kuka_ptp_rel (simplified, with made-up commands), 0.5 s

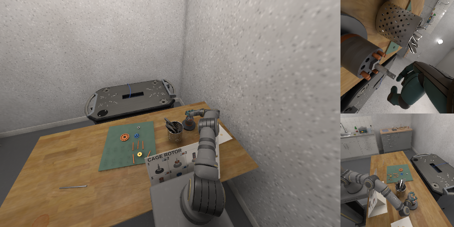R joints 29 78 -23 51 -79 -86 -23, 624 -212 162, 93 12 -34, -13 99 -1, 7, tips 15 25 90, 15 54 92, 6 36 62. Torso joints 593. Base. Camera 17 134 817, 67 -21 -71, -30 -95 0

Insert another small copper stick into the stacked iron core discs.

PTP_REL {A1 -0.78, A2 -1.75, A3 0.16, A4 3.07, A5 0.58, A6 0.70, A7 -0.86}
GRIP(6.8)
SET_index({index_x 0.0, index_y -1.0, index_z 0.0})
